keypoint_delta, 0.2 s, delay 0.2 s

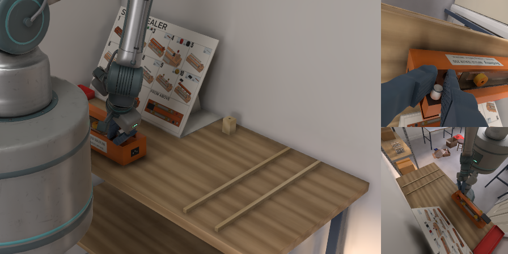R -170 807 1462, -17 85 49, -68 -46 57, 12. Base. Camera 895, 2 47 88, 100 -4 0

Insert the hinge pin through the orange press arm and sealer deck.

R502500502497498504503502498 B500500500
